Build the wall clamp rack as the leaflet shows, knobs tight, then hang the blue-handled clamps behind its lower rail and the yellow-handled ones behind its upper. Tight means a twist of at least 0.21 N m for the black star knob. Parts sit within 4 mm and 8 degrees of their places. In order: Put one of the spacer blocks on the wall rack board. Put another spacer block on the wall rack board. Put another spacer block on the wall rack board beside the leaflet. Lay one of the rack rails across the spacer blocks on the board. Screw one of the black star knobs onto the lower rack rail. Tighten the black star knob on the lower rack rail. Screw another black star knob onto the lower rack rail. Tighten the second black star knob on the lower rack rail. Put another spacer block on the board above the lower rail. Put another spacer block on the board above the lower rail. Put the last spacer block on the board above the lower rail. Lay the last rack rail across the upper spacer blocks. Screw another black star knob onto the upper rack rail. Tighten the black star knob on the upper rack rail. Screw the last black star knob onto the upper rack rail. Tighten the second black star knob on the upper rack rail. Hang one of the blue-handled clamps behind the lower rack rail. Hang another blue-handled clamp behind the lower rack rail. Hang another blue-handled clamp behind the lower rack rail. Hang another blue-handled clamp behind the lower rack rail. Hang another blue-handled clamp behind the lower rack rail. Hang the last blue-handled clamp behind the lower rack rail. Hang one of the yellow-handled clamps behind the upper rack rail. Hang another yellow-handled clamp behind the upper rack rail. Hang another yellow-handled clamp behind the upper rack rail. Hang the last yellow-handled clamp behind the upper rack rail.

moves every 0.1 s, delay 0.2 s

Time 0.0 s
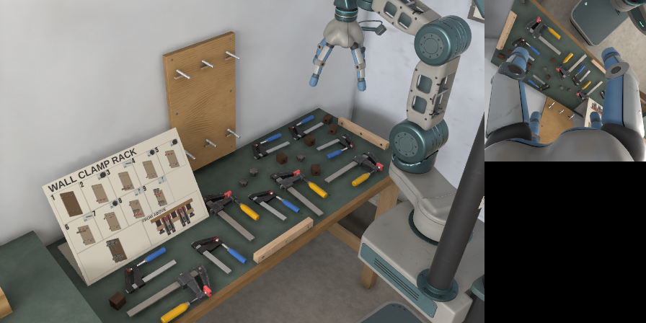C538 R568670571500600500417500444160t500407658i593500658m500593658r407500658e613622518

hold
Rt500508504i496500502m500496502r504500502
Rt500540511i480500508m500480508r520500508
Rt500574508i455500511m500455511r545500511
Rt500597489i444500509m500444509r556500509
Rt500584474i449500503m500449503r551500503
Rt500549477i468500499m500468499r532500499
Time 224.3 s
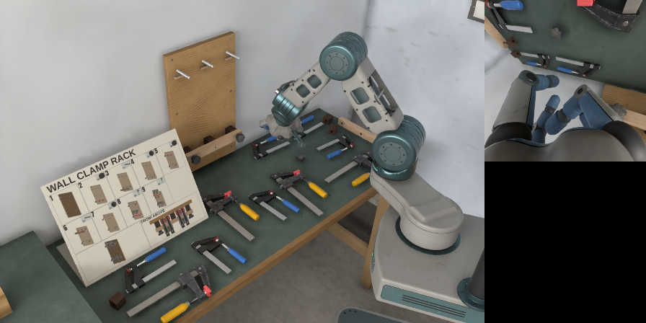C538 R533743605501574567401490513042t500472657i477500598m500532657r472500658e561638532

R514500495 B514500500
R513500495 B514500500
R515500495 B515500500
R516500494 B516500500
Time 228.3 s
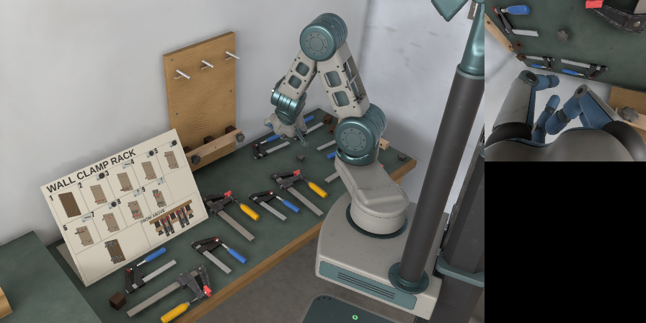C538 R537743607504574567402490517042t500472657i477500598m500532657r472500658e550631542

R481500490500496500500 B500500478
R481500490500496500500 B500500477
R481500490500495500500 B500500477
R481500490500495500500 B500500477
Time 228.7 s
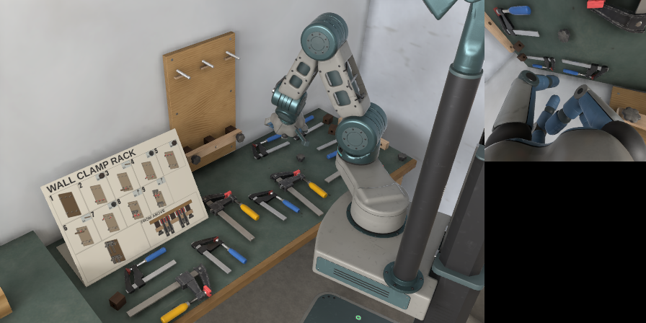C538 R538743607505574567402490518042t500472657i477500598m500532657r472500658e550631542

R479500489499495500500 B500500476
R479500489499496500500 B500500476
R479500489500495500500 B500500476
R478500489500495500500 B500500476
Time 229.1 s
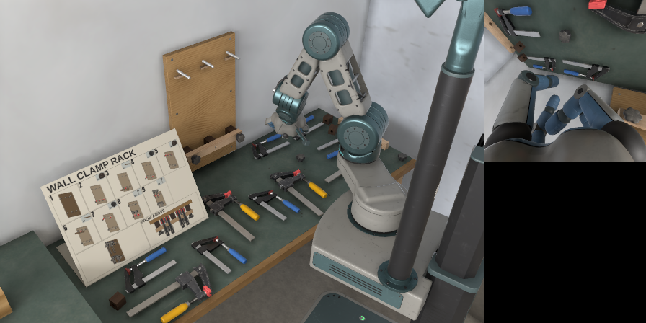C538 R538743608505575566402490518042t500472657i477500598m500532657r472500658e551630543

R478500489500495500500 B500500476
R478500489500495500500 B500500476
R478500489500495500500 B500500476
R479500489500495500500 B500500477
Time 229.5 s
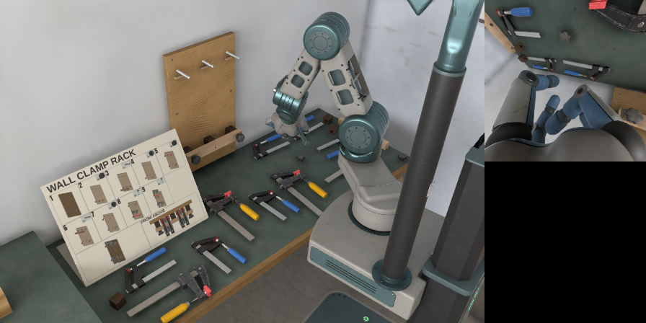C538 R539743608505575566402490518042t500472657i477500598m500532657r472500658e552631543

R479500489500495500500 B500500477
R479500489500495500500 B500500478
R479500489500495500500 B500500478
R480500489500495500500 B500500479
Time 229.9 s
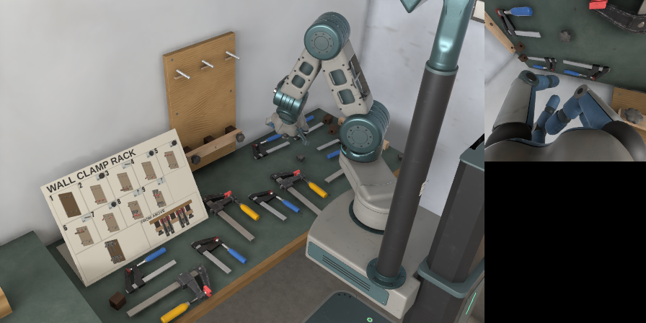C538 R538743608505574567402491518042t500472657i477500598m500532657r472500658e552631543

R481500490500496500500 B500500479
R481500490500496501500 B500500480
R481500491500496501500 B500500481
R482500491500496500500 B500500482
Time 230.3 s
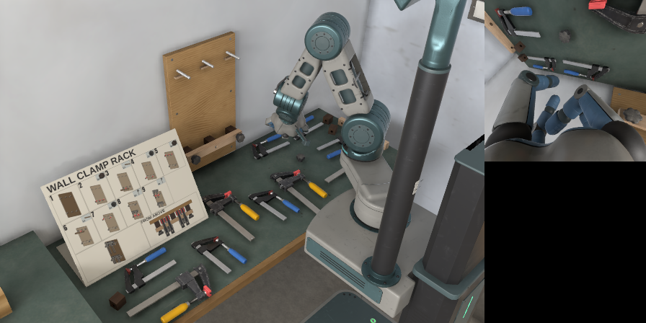C538 R538743608505574567402490518042t500472657i477500598m500532657r472500658e552631543

R483500491500496500500 B500500483
R484500491500496500500 B500500484
R485500492500496500500 B500500486
R485500493500496500500 B500500487
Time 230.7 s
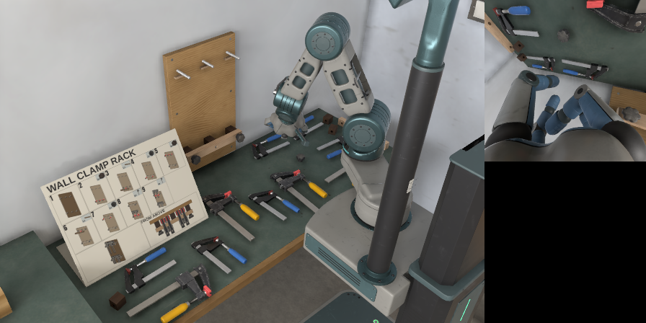C538 R537743607504574567402490517042t500472657i477500598m500532657r472500658e552631543

R486500493500497500500 B500500488
R488500494500498500500 B500500489
R490500494500498500500 B500500490
R491500495500497500500 B500500492
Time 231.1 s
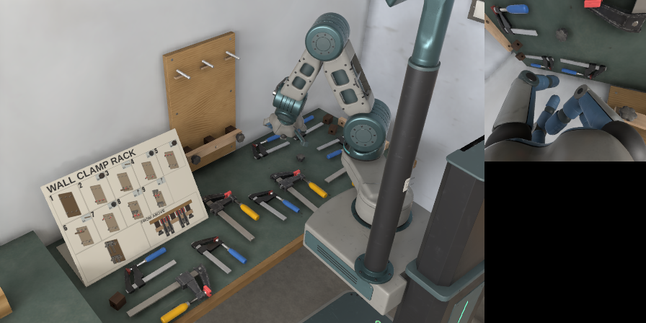C538 R536743607504574567402490516042t500472657i477500598m500532657r472500658e552631543

R491500496 B500500493
R492500496500498500500 B500500495
R494500496 B500500496
R495499497500499500500
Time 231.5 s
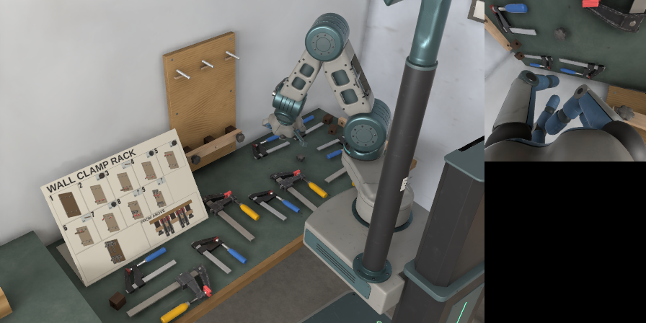C538 R535743606503574567402490515042t500472657i477500598m500532657r472500658e552631543

R496500498500499500500 B500500499
R496500499
R498500499
R499500499
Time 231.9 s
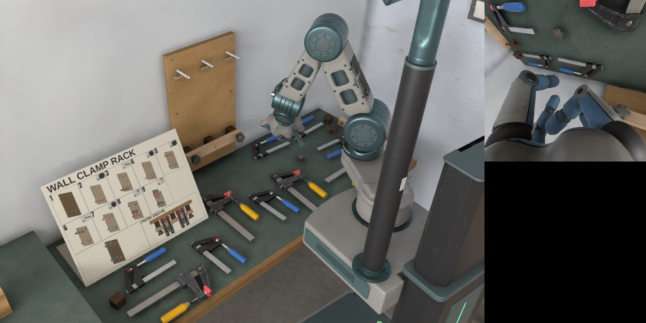C538 R534743605502574567402490514042t500472657i477500598m500532657r472500658e551631542

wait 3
Rt500502500r503500500
Rr508500497
hold
Rr507500497
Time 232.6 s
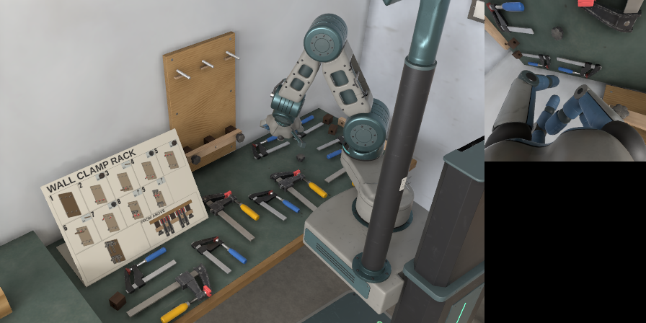C538 R534743605502574567402490514041t500472657i477500598m500532657r473500658e551631542

Rr507500497
Rr507500497
Rr507500497
Rr507500496
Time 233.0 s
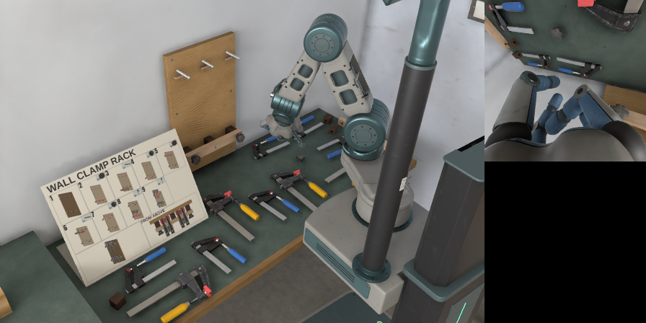C538 R534743605502574567402490514040t500473657i477500598m500532657r482500654e551631542

Rr507500496
Rr507500496
Rr507500496
Rr507500496
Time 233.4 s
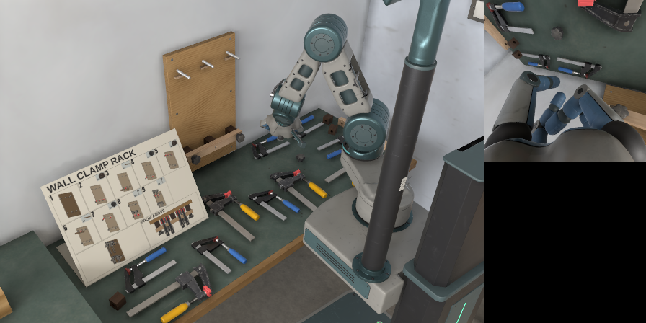C538 R534743605502574567402490514040t500473657i477500598m500532657r490500650e551631542

R501500501r506500496
R506501505r506500495
R513501510500501500500r506500495e512502507
R521503517500502500500r506500495e519504512
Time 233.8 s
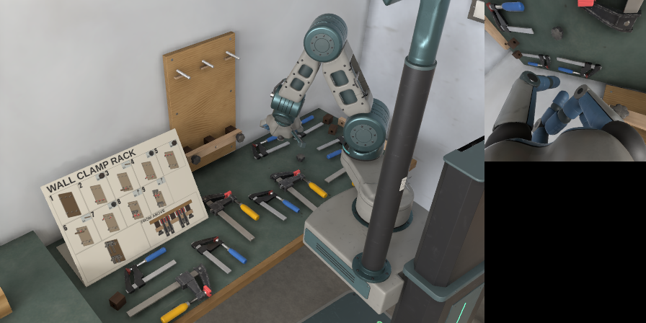C538 R534743606502574567402490514040t500474657i477500598m500532657r498500645e552631543

R527504522500503500500r506500495e523506515
R529505525500503500500r506500495e523506516
R529506525499503500500r506500495
R529507524500503500500r505500495
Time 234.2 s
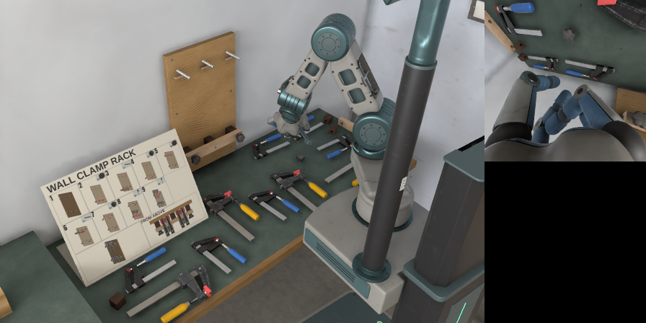C538 R543745613505574567402490518040t500474657i477500598m500532657r504500639e560634549

R529507524500503500500r505500495
R528507524500503500500r505500494
R529507524500503500500r505500494
R528509523500503500500r505500494
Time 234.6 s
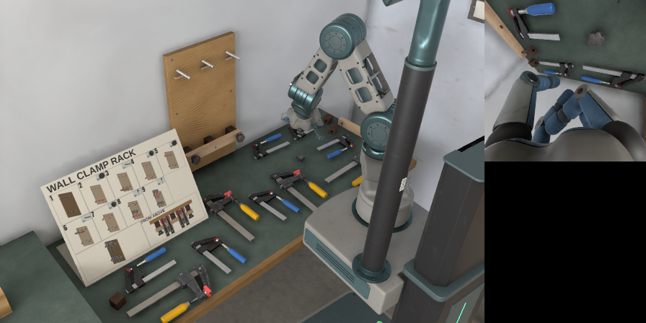C538 R556748624508574566403491522040t500474657i477500598m500532657r510500634e566636556

R528509523500503500500r505500494
R528510523500503501500r505500494
R528511523500503501500r505500494
R528513523500503500500r504500494
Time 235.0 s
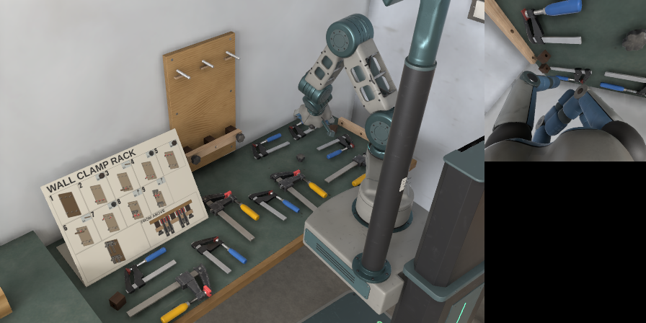C538 R570752635511575566404491527040t500474657i477500597m500532657r514500629e573640564

R527514523500502500500r504500494
R526514522500502500500r504500494
R526514522500503500500r504500494
R520512518i499500502r504500494
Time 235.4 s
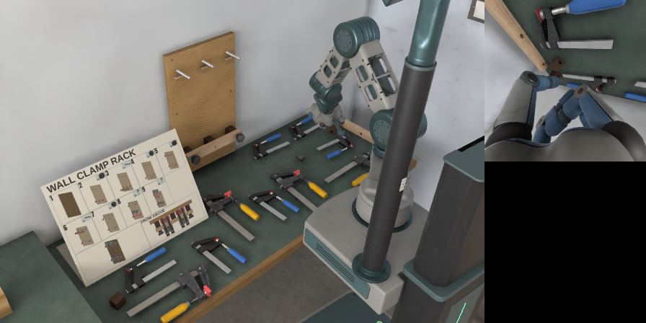C538 R580757644514575565405491531040t500474657i477500596m500532657r515500626e579645573

R515509513500502500500r504500494
R508504506r504500494
hold
Rr504500494
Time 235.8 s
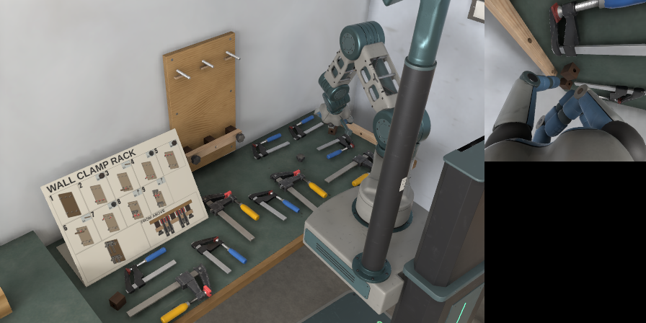C538 R588762650516575564406491534040t500474657i477500596m500532657r516500625e583650578

hold
hold
R500504501r504500494
R501508503499500501500
R502513504498501501500
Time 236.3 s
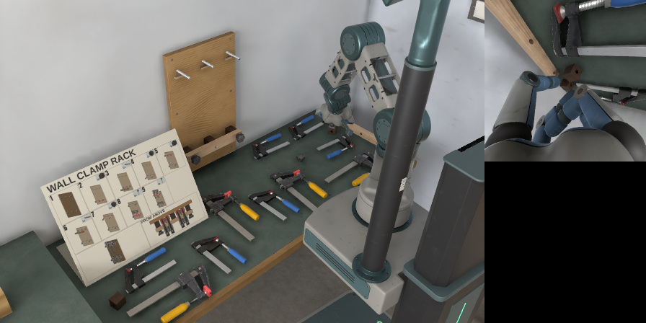C538 R589763651516575564406491534040t500474657i477500596m500532657r516500625e583650578

R503516504498501501500
R501519504499501501500
R501518503499501501500
R501515502
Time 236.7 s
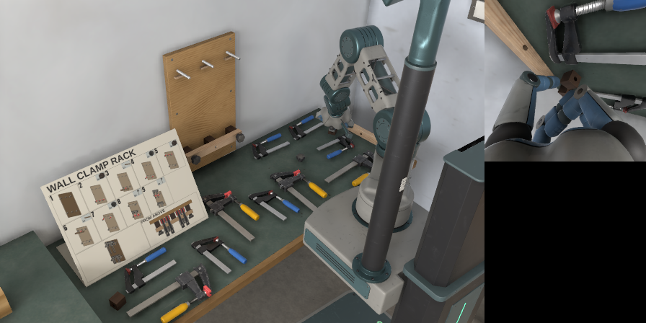C538 R590771652516577562407490536040t500474657i477500596m500532657r516500625e584655582

R500510501
R500505501
R500502500
hold
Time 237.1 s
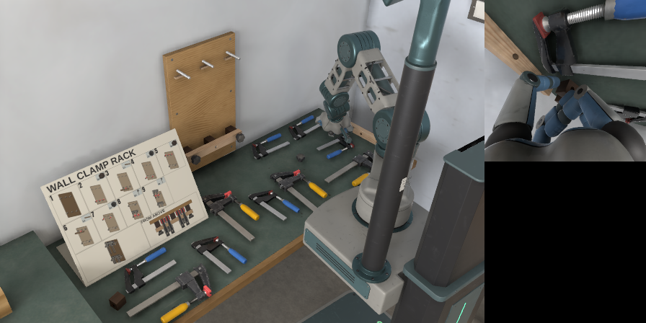C538 R590774653516577562407490536040t500474657i477500596m500532657r516500625e583659584

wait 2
Rt500504501m500497501
hold
Rt500505501
Rt500506499m500497500
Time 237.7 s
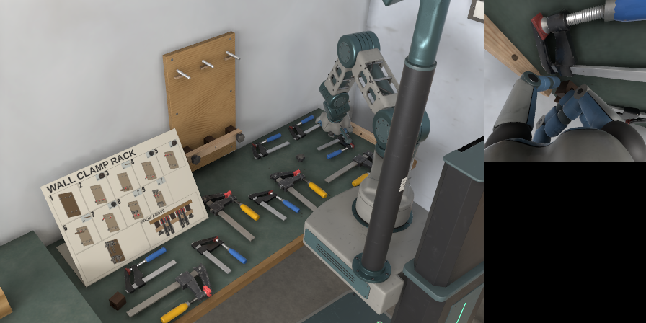C538 R590774653516577562407490536035t500476658i477500596m500530658r516500625e583659584

Rm500497501
hold
Rt500501500m500497501
Rm500497500
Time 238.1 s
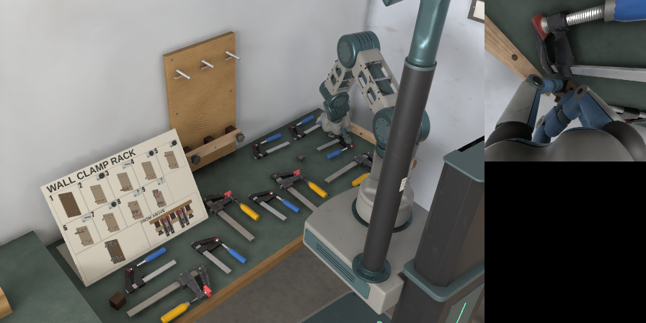C538 R590774653516577562407490536027t500482657i477500596m500528659r516500625e583659584

Rm500497500
Rt500501500
Rt500502499m500497500
Rt500503499
hold
Rt500503499
R500499500
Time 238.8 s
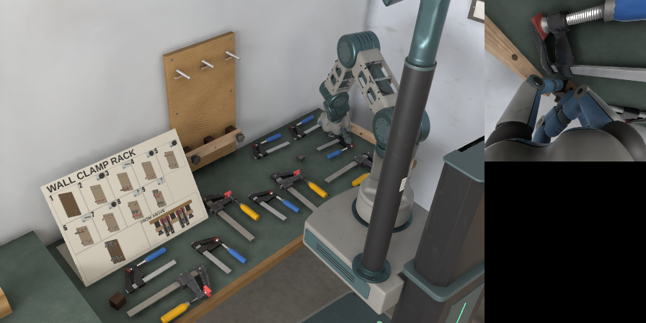C538 R590774653516577562407490536025t500482658i477500596m500526660r516500625e583659584

R500497500
R500495500
R499489500
R499482500
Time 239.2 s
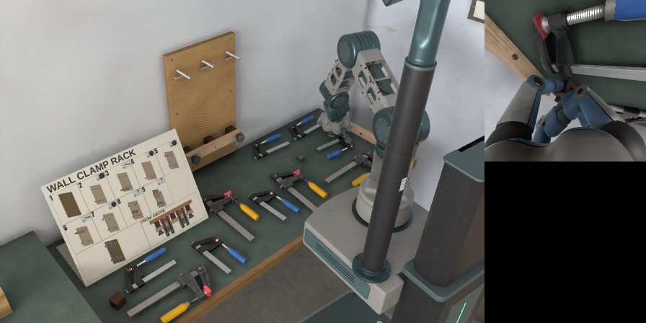C538 R590773653516577562407490536025t500483658i477500596m500527660r516500624e583658584

R498469498500497500500
R496459495500494500500
R490455491500489500500
R484458486500486500500
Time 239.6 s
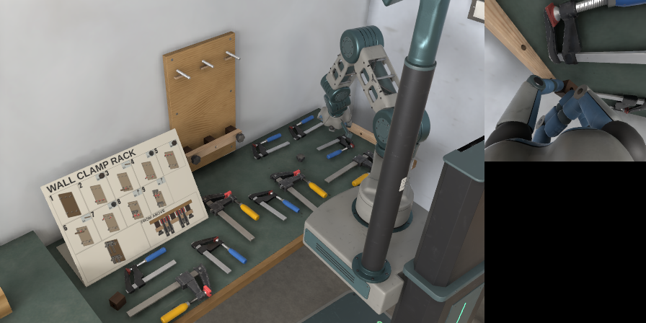C538 R589763652514577562406490533025t500483658i477500596m500527660r516500624e586648577

R478462482500485500500
R474465479500485500500
R471467477499486500500
R470469476499487500500e511482467
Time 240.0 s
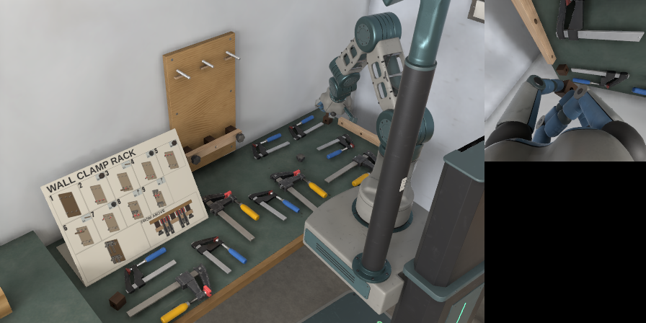C538 R581746646501577564401490514025t500483658i477500596m500527660r516500624e592635564

R468470476500487500500
R469471476500486500500
R468471477500486500500
R469471478499486500500
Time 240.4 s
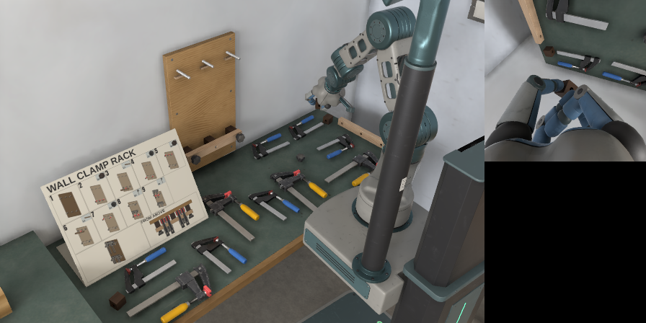C538 R566731635488577563401491492025t500483658i477500596m500527660r516500624e596628550

R469469478499487500500
R469467479500488500500
R469466480500488501500
R470465481499488501500
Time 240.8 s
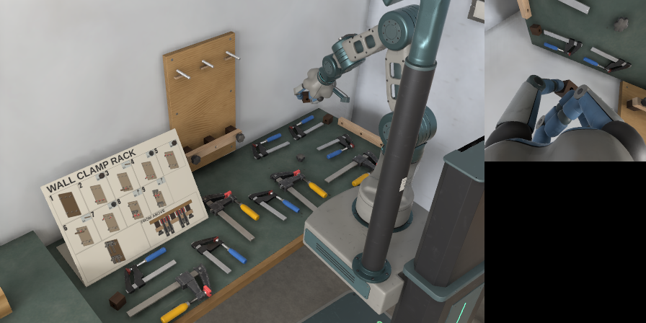C538 R553718625476577559404491474025t500483658i477500596m500527660r516500624e600624539

R470466482499488500500
R469466481500488500500
R468466481500488500500
R469467481500489500500
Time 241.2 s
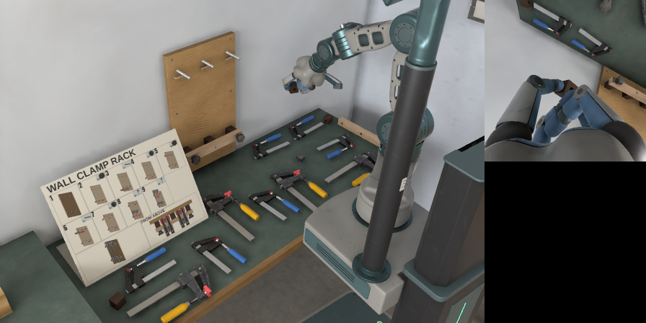C538 R542705618467577555409490460025t500483658i477500596m500527660r516500624e604622532

R467468482500489500500
R467469482500489500500
R466470481500488500500
R465471481500488500500
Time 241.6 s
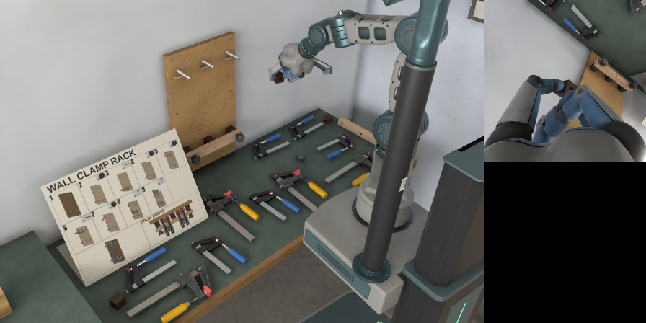C538 R526689609458577548418491443025t500483658i477500596m500527660r516500624e604622529

R463474483499491500500
R463477485499493500500
R468483489500494501500
R476487492500496501500
